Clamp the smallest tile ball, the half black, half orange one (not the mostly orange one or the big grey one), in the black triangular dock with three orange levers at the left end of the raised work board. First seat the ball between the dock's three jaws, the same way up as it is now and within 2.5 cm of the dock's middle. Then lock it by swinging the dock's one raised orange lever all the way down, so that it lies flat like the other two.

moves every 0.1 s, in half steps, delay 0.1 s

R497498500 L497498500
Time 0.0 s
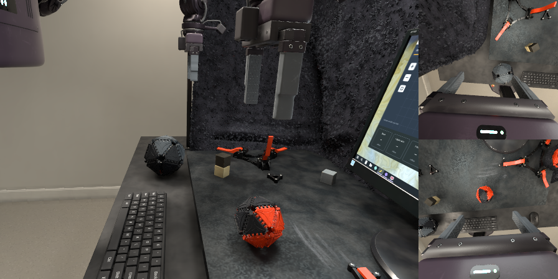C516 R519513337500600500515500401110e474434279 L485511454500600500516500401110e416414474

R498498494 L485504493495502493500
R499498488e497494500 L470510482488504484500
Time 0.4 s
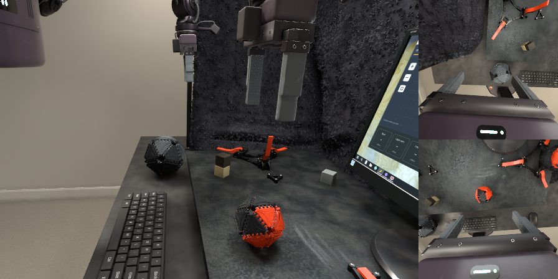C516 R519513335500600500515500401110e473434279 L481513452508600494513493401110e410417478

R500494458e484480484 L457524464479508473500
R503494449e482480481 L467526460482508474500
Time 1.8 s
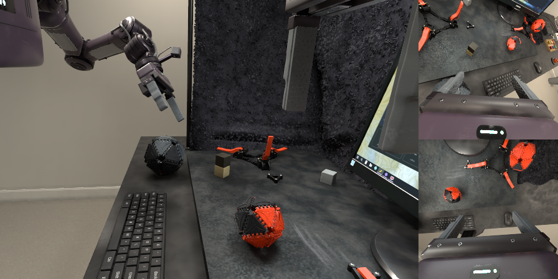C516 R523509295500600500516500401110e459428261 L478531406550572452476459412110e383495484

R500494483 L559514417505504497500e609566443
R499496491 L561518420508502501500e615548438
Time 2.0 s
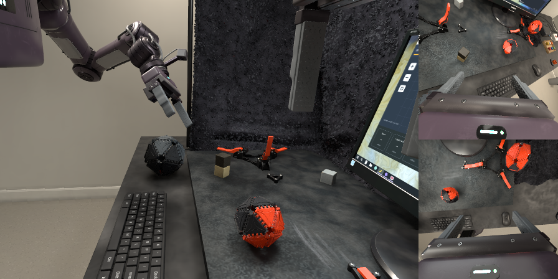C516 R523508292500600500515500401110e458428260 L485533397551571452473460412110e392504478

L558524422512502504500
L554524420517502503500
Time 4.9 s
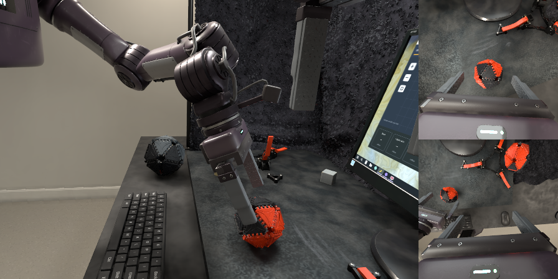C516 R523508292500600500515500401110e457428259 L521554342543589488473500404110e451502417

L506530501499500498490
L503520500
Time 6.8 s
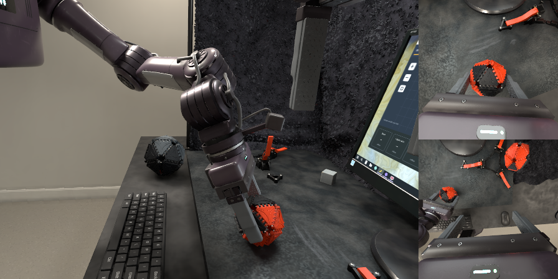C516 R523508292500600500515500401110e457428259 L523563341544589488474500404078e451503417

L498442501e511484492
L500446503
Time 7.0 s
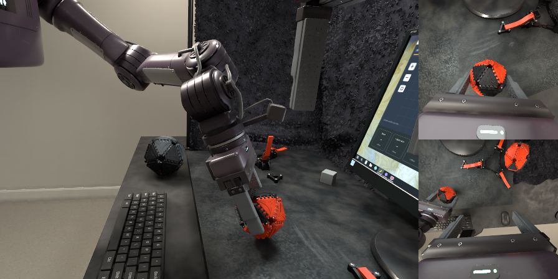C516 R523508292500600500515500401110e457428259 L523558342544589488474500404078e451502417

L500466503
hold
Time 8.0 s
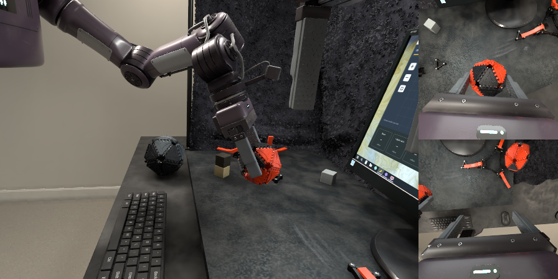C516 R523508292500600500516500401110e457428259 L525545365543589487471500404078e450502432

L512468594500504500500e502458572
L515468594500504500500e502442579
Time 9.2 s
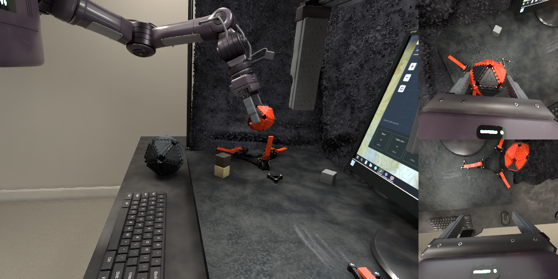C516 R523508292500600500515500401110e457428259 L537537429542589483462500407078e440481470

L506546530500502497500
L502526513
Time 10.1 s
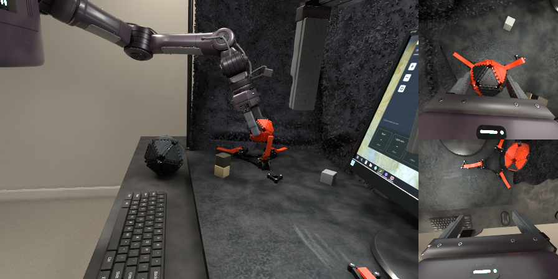C516 R523508292500600500515500401110e457428259 L540547436542589482461500408078e439484470

hold
hold
L500524497
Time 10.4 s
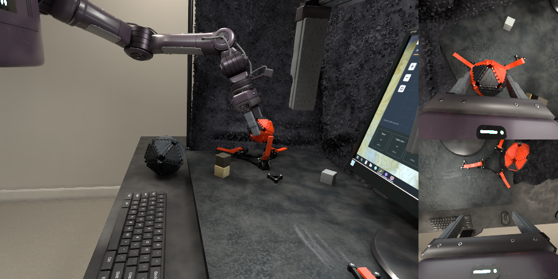C516 R523508292500600500515500401110e457428259 L540547436542589482461500408078e439484470

L502548496
L500554497
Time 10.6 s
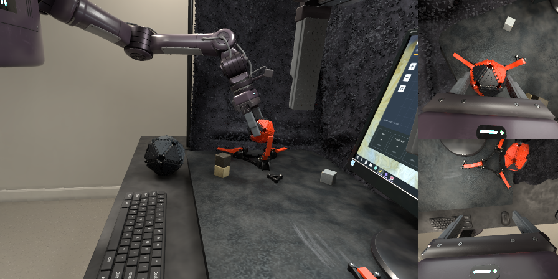C516 R523508292500600500515500401110e457428259 L540549436542589482461500408078e439485469

L499544498500500500500
L497532500
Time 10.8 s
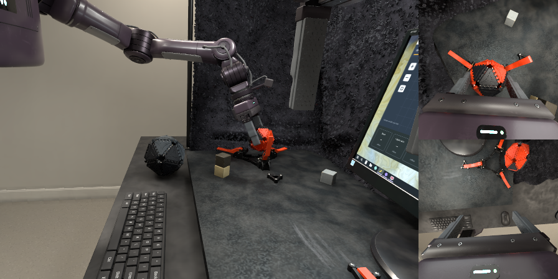C516 R523508292500600500515500401110e457428259 L541555436542589482461500408078e439487468

L496522498
L496516501
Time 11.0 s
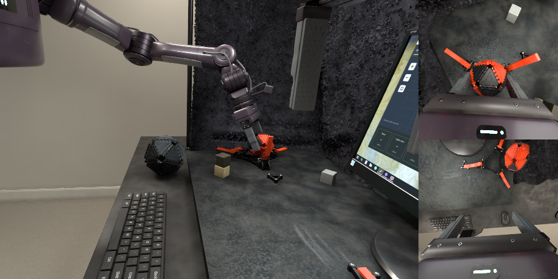C516 R523508292500600500515500401110e457428259 L541559436542589482461500408078e439488467

L497512500
hold
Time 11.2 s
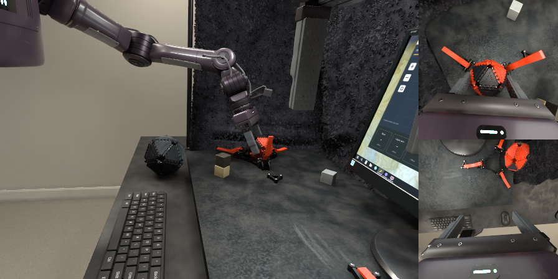C516 R523508292500600500515500401110e457428259 L541562436542589482461500408078e439489467

hold
hold
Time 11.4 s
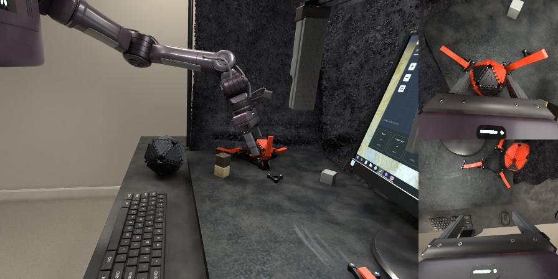C516 R523508292500600500515500401110e457428259 L541563435542589482461500408078e439489466

hold
hold
L498498501500500500516
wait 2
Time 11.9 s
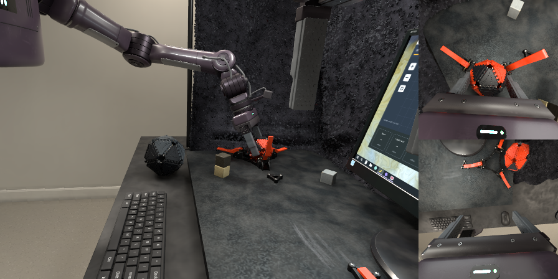C516 R523508292500600500515500401110e457428259 L541562435542589482461500408078e439489466

hold
hold
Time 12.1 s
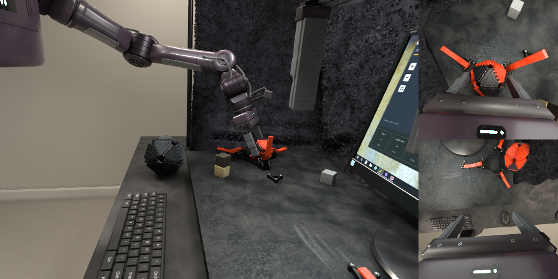C516 R523508292500600500515500401110e457428259 L541562435542589482461500408093e439489466

hold
L496490501
L497474502
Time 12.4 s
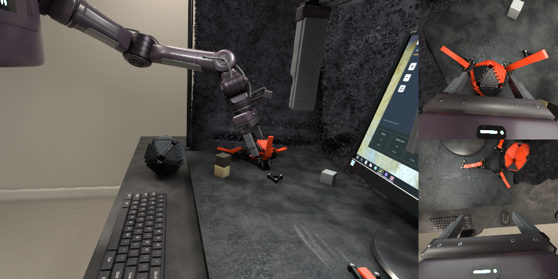C516 R523508292500600500515500401110e457428259 L541562435542589482461500408094e439489466

L495456503501500502500
L494444502503500508500
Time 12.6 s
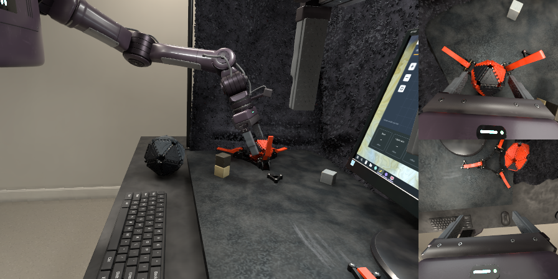C516 R523508292500600500515500401110e457428259 L541560436542589482461500408094e439489467

L494442502504500509460
L497448502504500509460
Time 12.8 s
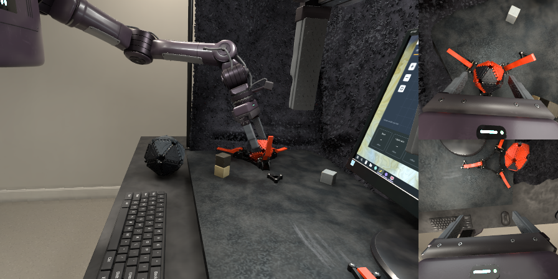C516 R523508292500600500515500401110e457428259 L540554436540590483461500408094e440486467

L498466504503500508460
L497484502
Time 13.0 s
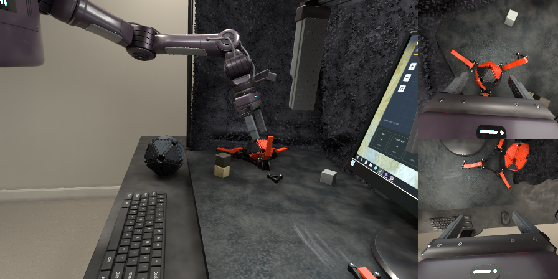C516 R523508292500600500515500401110e457428259 L540548436536592485461500408094e443483466

L497496500500500500460
L498498501500500500460
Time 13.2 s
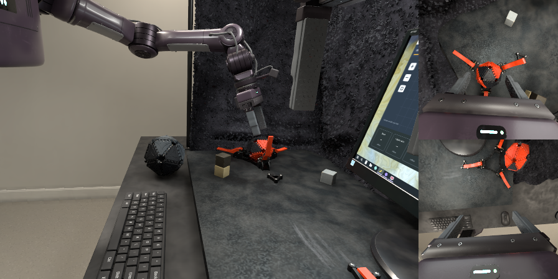C516 R523508292500600500515500401110e457428259 L540547436535593485461500408073e444482466

L497498500500500500460
L497498500500500500460
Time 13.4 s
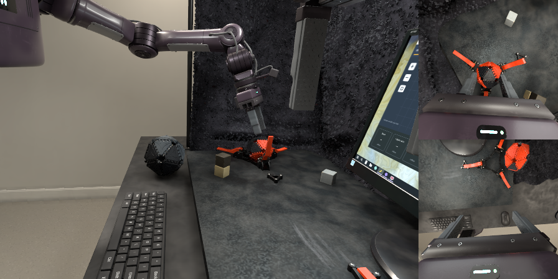C516 R523508292500600500515500401110e457428259 L540547437535593485461500408044e444482466

L498500501500500500470
hold
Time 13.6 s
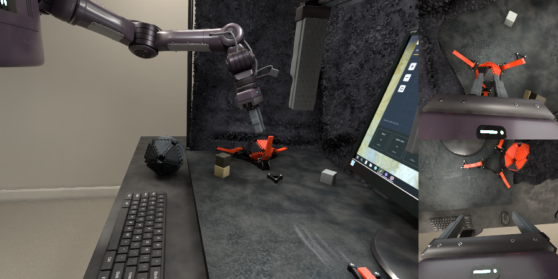C516 R523508292500600500515500401110e457428259 L540547436535593485461500408016e444482466

hold
L496498501
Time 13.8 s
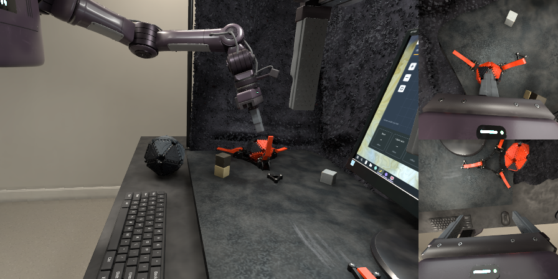C516 R523508292500600500515500401110e457428259 L540547437535593485461500408000e444482466

hold
hold
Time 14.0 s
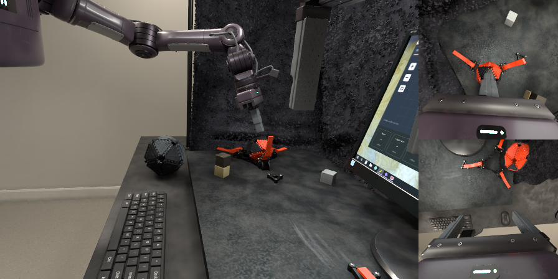C516 R523508292500600500515500401110e457428259 L540547437535593485461500408000e444482466

hold
L502498479501500502500
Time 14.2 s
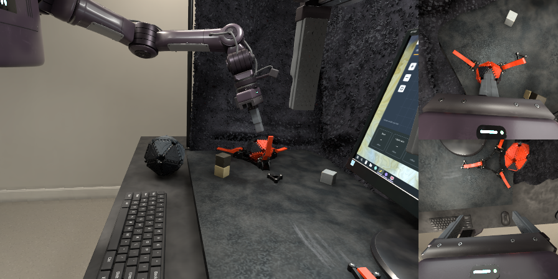C516 R523508292500600500515500401110e457428259 L540547437535593485461500408000e444482466

L508496455502500503500
L511496446501500504500
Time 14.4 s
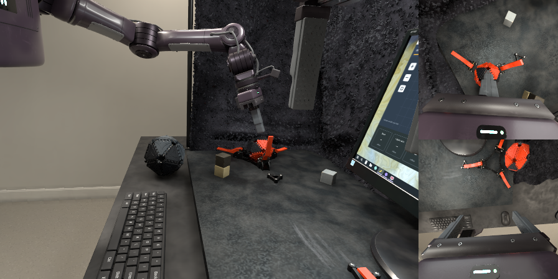C516 R523508292500600500515500401110e457428259 L541547433534593486461500408000e445482465

L508500448501500504500
L507502451502500503500
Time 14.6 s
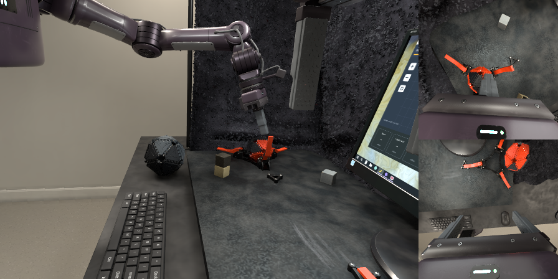C516 R523508292500600500515500401110e457428259 L542547428532594486461500408000e448481461

L505504452502500503500
L504510453
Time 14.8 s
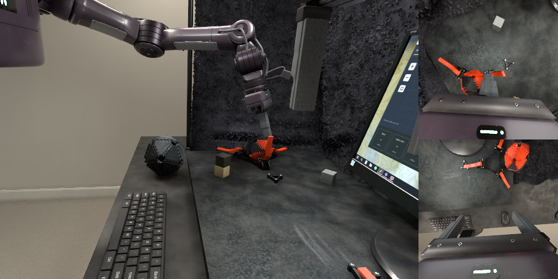C516 R523508292500600500515500401110e457428259 L543547422531594487461500408000e451481457

L502516454
L502524457
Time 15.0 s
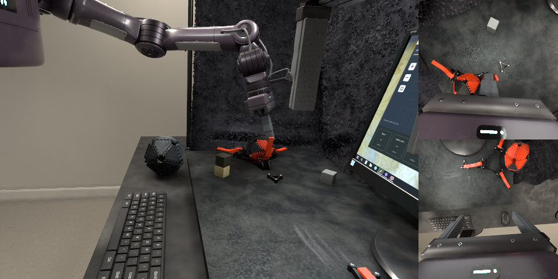C516 R523508292500600500515500401110e457428259 L544549417530594487461500408000e453481453

L500530458
L499536467
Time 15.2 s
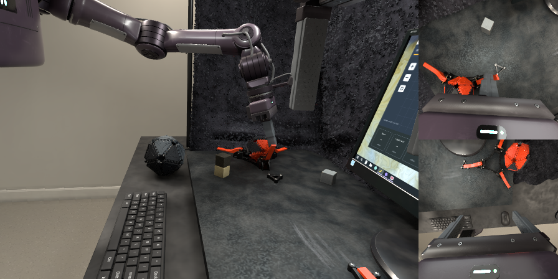C516 R523508292500600500515500401110e457428259 L545552412530594487461500408000e454483450

L499540474
L499542481
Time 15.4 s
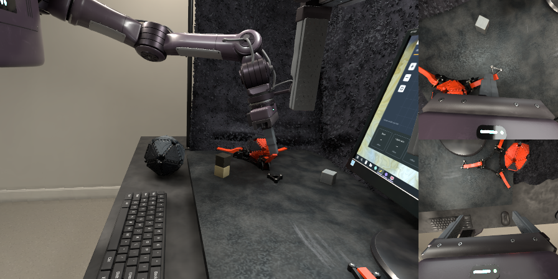C516 R523508292500600500515500401110e457428259 L545556408530594487461500408000e455484447

L498540490
L498532497
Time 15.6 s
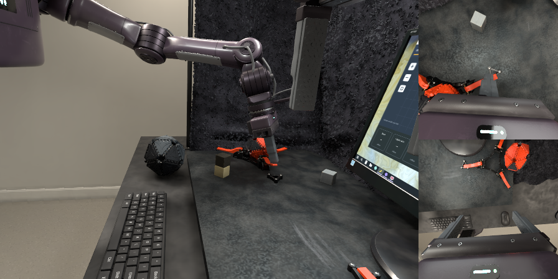C516 R523508292500600500515500401110e457428259 L545561406530595487461500408000e455486445

L496522501500500500500
L496510501
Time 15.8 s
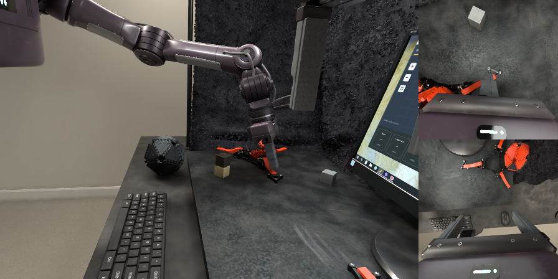C516 R523508292500600500515500401110e457428259 L545564406530595487461500408000e455487443

hold
hold
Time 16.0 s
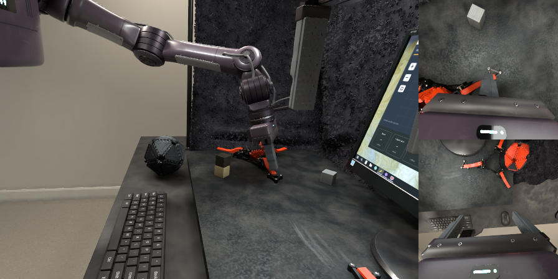C516 R523508292500600500515500401110e457428259 L545565406530594487461500408000e455488443

hold
L497474502
L495444503500500500540
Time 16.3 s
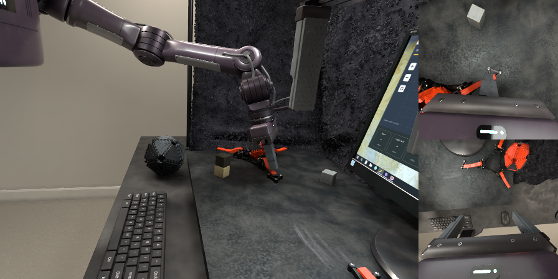C516 R523508292500600500515500401110e457428259 L545565406530594487461500408000e455488443

L492420506500500500540
L486410508500500500540
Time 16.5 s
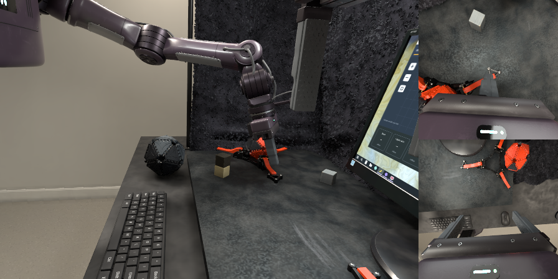C516 R523508292500600500515500401110e457428259 L545559406530594487461500408000e455486444

L482408510500500500540
L478416511500500500540e503464522
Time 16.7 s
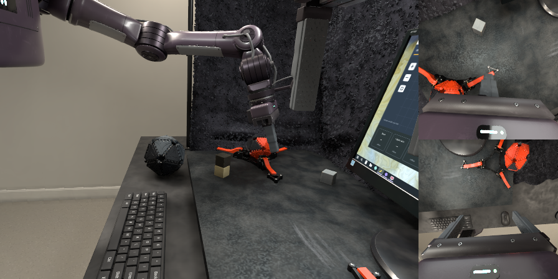C516 R523508292500600500515500401110e457428259 L544550407530594487461500408000e455483447

L480430509500500500540e502462520
L481446508498500501540e503466515
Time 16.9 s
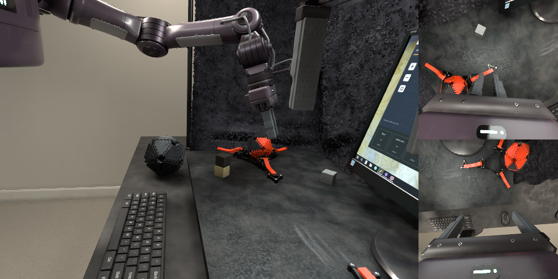C516 R523508292500600500515500401110e457428259 L542540408531594487461500408027e455480450

L486470505498500501540e505480504
L494490502500500500540e505490497
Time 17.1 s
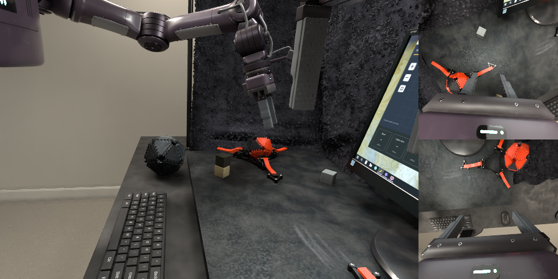C516 R523508292500600500515500401110e457428259 L540534409530594487461500408056e455476453

L497498502500500500539e505496494
hold
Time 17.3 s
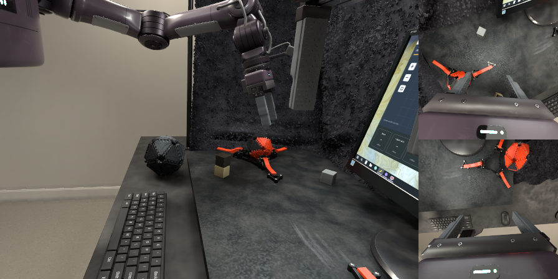C516 R523508292500600500515500401110e457428259 L540533409530594487461500408085e455475453

hold
hold
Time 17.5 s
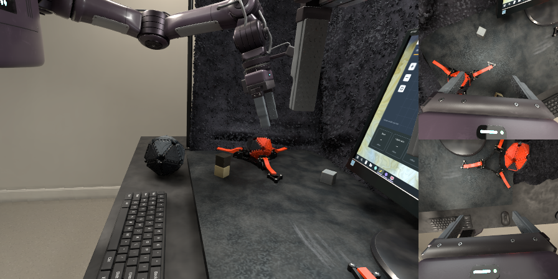C516 R523508292500600500515500401110e457428259 L540533409530594487461500408110e455475453

hold
hold
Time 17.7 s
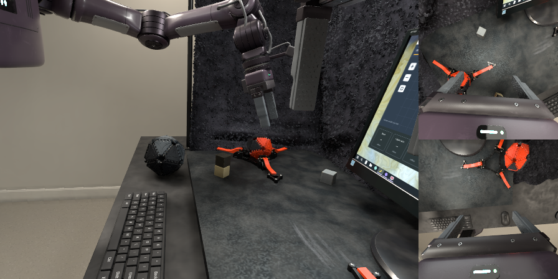C516 R523508292500600500515500401110e457428259 L540533409530594487461500408110e455475453

hold
hold
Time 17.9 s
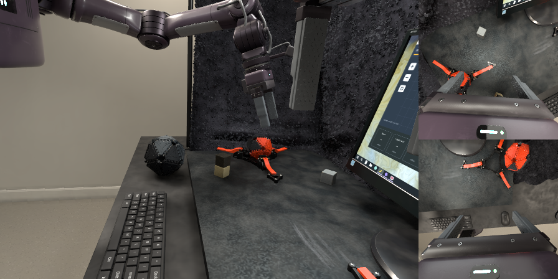C516 R523508292500600500515500401110e457428259 L540533409530594487461500408110e455475453

hold
hold
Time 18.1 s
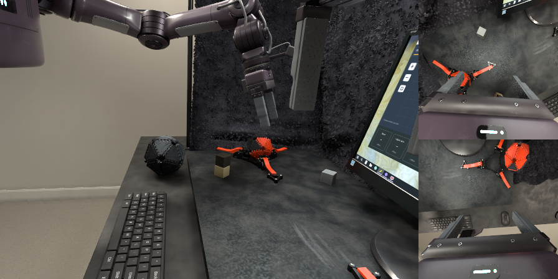C516 R523508292500600500515500401110e457428259 L540533409530594487461500408110e455475453

hold
hold
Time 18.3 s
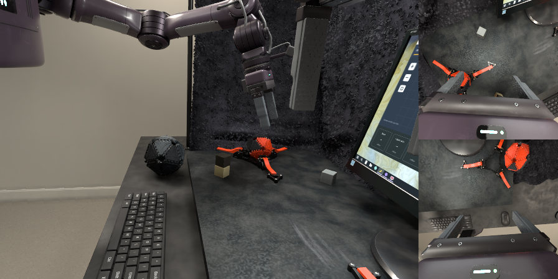C516 R523508292500600500515500401110e457428259 L540533409530594487461500408110e455475453

done
